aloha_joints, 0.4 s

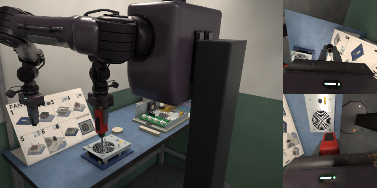R joints 99 4 -114 103 -66 3 92, 372 32 232, 0 -1 -100, -100 -9 0, 42. L joints 96 26 -121 67 -66 16 52, 593 222 225, 0 0 -100, 99 17 0, 18. Torso joints 897. Base. Camera -314 596 622, 61 -74 -29, -77 -64 3
[1.677, 0.458, -2.112, 1.161, -1.144, 0.277, 0.904, 0.17, 1.720, 0.076, -1.985, 1.799, -1.152, 0.048, 1.612, 0.38, 0.897, 0.000, 0.000, 0.000]

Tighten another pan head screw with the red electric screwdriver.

[1.677, 0.458, -2.112, 1.162, -1.144, 0.276, 0.906, 0.08, 1.767, 0.166, -1.966, 1.890, -1.167, 0.063, 1.625, 0.29, 0.897, 0.000, 0.000, 0.000]
